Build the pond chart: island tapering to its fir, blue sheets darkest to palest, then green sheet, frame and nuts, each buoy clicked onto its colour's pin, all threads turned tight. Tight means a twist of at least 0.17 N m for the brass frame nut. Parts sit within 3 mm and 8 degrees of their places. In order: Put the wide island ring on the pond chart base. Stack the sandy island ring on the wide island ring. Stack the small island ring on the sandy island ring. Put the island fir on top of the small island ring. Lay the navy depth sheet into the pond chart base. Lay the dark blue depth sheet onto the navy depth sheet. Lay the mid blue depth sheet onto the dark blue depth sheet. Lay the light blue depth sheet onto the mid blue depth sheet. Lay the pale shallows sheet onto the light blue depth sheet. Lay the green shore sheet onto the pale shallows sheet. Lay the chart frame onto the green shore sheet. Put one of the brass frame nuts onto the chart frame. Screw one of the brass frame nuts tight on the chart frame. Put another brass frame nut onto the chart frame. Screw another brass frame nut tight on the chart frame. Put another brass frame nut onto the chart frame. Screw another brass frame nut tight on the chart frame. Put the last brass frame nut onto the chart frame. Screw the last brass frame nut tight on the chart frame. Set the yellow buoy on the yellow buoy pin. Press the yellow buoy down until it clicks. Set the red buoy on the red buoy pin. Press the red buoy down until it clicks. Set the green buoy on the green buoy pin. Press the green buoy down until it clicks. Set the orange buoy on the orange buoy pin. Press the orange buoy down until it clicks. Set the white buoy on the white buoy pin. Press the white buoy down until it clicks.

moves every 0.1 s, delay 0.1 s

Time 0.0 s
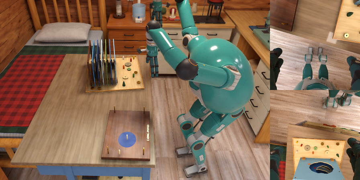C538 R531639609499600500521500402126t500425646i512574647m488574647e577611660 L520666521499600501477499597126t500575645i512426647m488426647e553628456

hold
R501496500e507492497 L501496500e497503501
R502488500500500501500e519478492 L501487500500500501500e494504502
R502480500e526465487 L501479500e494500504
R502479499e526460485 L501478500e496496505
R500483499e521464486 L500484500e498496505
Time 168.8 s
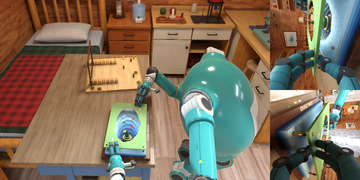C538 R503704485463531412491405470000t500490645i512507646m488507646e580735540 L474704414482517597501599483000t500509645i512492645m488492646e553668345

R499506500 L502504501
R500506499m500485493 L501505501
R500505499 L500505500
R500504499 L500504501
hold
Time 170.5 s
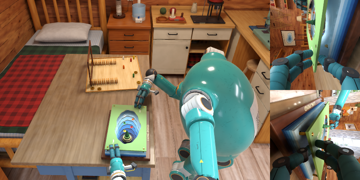C538 R503707485464530412491405471000t500490645i512507646m488507646e582736540 L474706411481519596502598481011t500515646i512488646m488487647e554667345

R500497500t500499500i500501500m500501500 L499492489m500499500
Rt500498500i500502500m500502500 L499481490i500499500
R500499500t500497500i500503500m500503500 L499469491t500501500i500497501m500498500
R500500504e500500498 L498458499501499504500
R501500510t500498500i500502500m500502500 L495451509503498509500
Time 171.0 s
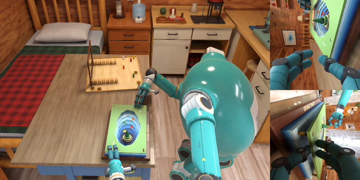C538 R503707485464531412491405470005t500487645i512509646m488509646e581735540 L473698405480519596502598481012t500516645i512487646m488486647e556663344

R501500512 L493448515504498512500i500498500m500499500
R501500512 L492445518505498514500
R500498511t500500499 L491445519505497514500i500499500
R500495511t500501499i500501500m500501500 L491445520505497514500
R501485511t500501500i500502500m500502500 L492445520505497515500
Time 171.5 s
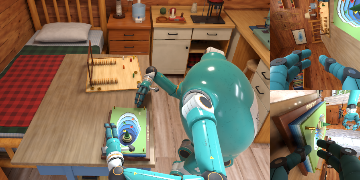C538 R503706490464531412491405470009t500485645i512511646m488511646e581735542 L470669413474508596481597487015t500516645i512485646m488485647e559661344

R502474511500500501500t500498500i500505500m500505500 L492446520505497515500
R505471515501502507500t500494500i500507500m500508500 L490447522505498515500
R510474521501504515500t500495500 L489448526504498516500
R513481525501504520500t500496501 L487455533503498517500
R514485525502504523500 L485461540503499519500
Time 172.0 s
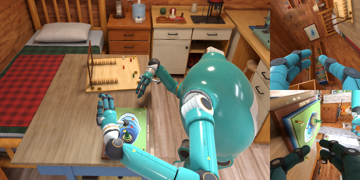C538 R505694498458527413501405469020t500481645i512517646m488518646e579734548 L464639425470492595455589493015t500516645i512484646m488485647e551661345

R514487525502505524500i500501500e527509500 L482473547501499519500
R514488524502505524500e528509496 L481485551499500518500
R515488525502505524500 L482496553498501518500
R514489524501505523500 L482506552497500516500
R512490522501504521500 L483513548496500513500
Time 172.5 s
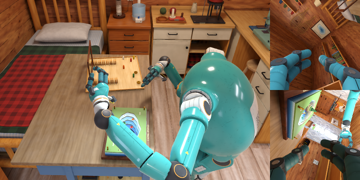C538 R513686512442509419539415463023t500479646i512519646m488520646e593738548 L455627450475482595427568493015t500516645i512484646m488485647e528659352

R511490519502504519500 L486517542495501511500
R510491517501503516500 L488519536495501509500
R509492516501503515500 L489519532496501507500
R509493516501503515500 L489519531496501507500
R509493516501503516500 L490520531496501507500
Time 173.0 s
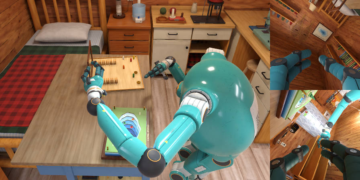C538 R519680523437490423562434458023t500479646i512519646m488520646e603740546 L448635473479485597415551490015t500516645i512484646m488485647e510656362

R510492518501503517500e506502490 L489524535495501508500
R512489521501504521500e503501489 L487530541494501509500
R513488524502505523500e501501490 L486533546493502509500
R513488525502505524500e497500492 L486535547493502509500
R512489523502504522500e494500494 L486535546493501509500
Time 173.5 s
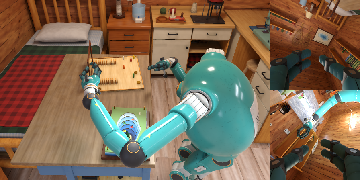C538 R525675534439470427578461451023t500479646i512519646m488520646e606740542 L441649493484492598407536488015t500516645i512484646m488485647e495663376

R510491519501504519500 L486536545492501509500
R507493513501503513500 L486536546492501510500
R504497506 L486535546493501509500
R501500501500500501500 L486535546493501509500
L486535545493501509500
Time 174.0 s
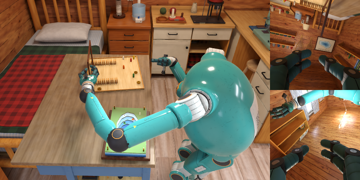C538 R530670543445455429582485445023t500479646i512519646m488520646e603740540 L433669519487502599402517487015t500516645i512484646m488485647e482671399

L487532541494501508500
L489526534495501507500
L492519524496500505500
L495512515497500503500
L497506508
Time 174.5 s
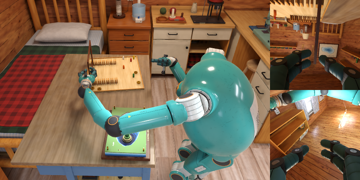C538 R530670543445455430582485445023t500479646i512519646m488520646e603740540 L427684539489510599401502489015t500516645i512484646m488485647e478677421

L499502503
hold
hold
hold
Le499494499
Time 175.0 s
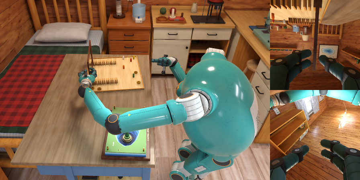C538 R530670543445455430582485445023t500479646i512519646m488520646e603740540 L426686541489512599401500489015t500516645i512484646m488485647e478677424

Le497489498
Le497487499
Le497487499
R500499500 L500498500500500501500e498487500
Le498488500
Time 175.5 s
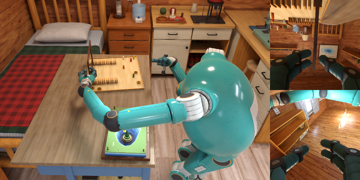C538 R530670543445455430582485445023t500479646i512519646m488520646e603740540 L426686541489511599401500489015t500516645i512484646m488485647e476672423

Le498487501
hold
hold
L500501500
hold
hold
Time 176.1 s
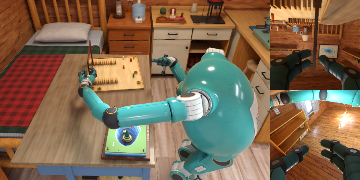C538 R530670543445455430582485445023t500479646i512519646m488520646e603740540 L426686541489512599401500489015t500516645i512484646m488485647e476668423

L500500507505500500500
L499501513510500501500
L499502515509500501500
L498500513505500501500
L499500513
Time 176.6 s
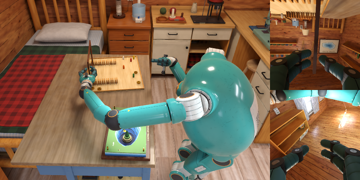C538 R529670543445455430582485445023t500479646i512519646m488520646e603740540 L426686546489501599401500489015t500516645i512484646m488485647e477676428

L499500512
L499500507
hold
hold
Lt500496500i500504500m500504500
Lm500505500
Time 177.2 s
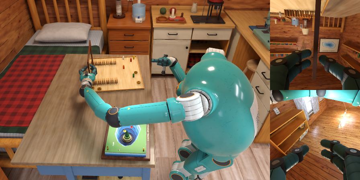C538 R530670543445455430582485445023t500479646i512519646m488520646e603740540 L425686550489500599401500489015t500516645i512485646m488485647e477677433

L500500501t500495500i500505500m500505500
Lt500495500i500505500m500505500
Lt500495500i500505500m500505500
Lt500496499i500503499m500504499
Lt500487493i500510495m500511495
Lt500478488i500516492m500517491
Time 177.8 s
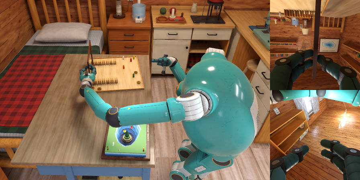C538 R530670543445455430582485445023t500479646i512519646m488520646e603740540 L425686550489500599401500489004t500511646i512490647m488490647e477677433

Lt500476486i500518491m500519490
Lt500476486i500519491m500520490
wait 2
L500490499500501500500
L500480498500502500500
L500473497500503500500
L500472495500504499500
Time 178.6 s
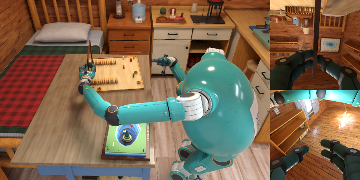C538 R530670543445455430582485445023t500479646i512519646m488520646e603740540 L425680550491500600400500491002t500510645i512491646m488491647e477674433

L500465491500504500500
L501461485500503500500e496471484
L505459477501502500500e498471474
L510462470501502500500
L516465462
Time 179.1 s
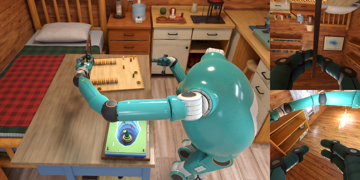C538 R530670543445455430582485445023t500479646i512519646m488520646e603740540 L427661541496500600400500496002t500510645i512491646m488490647e475660426

L520473455
L522474452
L523475452
L524475453
L525475453500502500500
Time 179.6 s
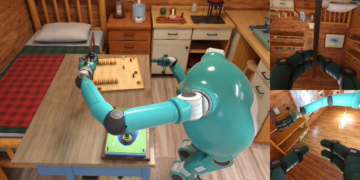C538 R530670543445455430582485445023t500479646i512519646m488520646e603740540 L439646516497500600400500497002t500510645i512491646m488490647e481649399

L529476456500505500500
L534478460501507500500
L540480464501509500500
L544481467501511500500
L546482470501512500500
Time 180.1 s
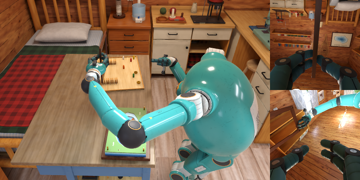C538 R530670543445455430582485445023t500479646i512519646m488520646e603740540 L458634494507500600400500507002t500509645i512491646m488490647e496640378

L547483471500513500500t500477487i500518492m500521489
L548483471500513500500
L547483472501513500500
L541485475501512500500
L534487479501510500500
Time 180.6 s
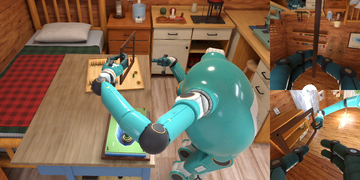C538 R530670543445455430582485445023t500479646i512519646m488520646e603740540 L484625479529501596404501529002t500510645i512491646m488491647e513631366

L525490484501508500500e515496493
L516494490501505500500e508500496
L507497496501503500500
L502499499
hold
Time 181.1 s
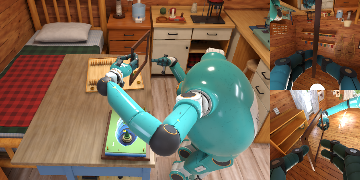C538 R530670543445455430582485445023t500479646i512519646m488520646e603740540 L494621472538500592408500538002t500510645i512491646m488490647e520629362

hold
R494493500
R487485500501501500500
R481479500
R478476499501501500500
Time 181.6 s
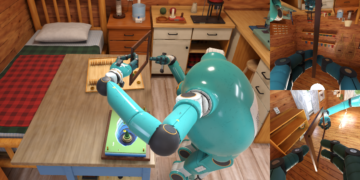C538 R526666543444456430582486445023t500479646i512519646m488520646e600740542 L494621473538500592408500538002t500510645i512491646m488490647e520629362

R480480496501501500500
R485485493e481495502
R488489490500501500500e485497496
R490491489
R495496493
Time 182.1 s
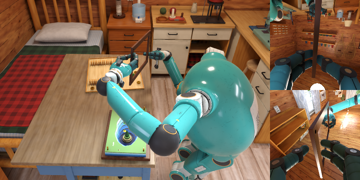C538 R517657539444456430581486444023t500479646i512519646m488520646e588737547 L494622473538500592408500538002t500510645i512491646m488491647e520629362

R499499497 Lm500522488
hold
R500500500t500505500i500496500m500497500
Rm500496500
Rt500505500i500496501
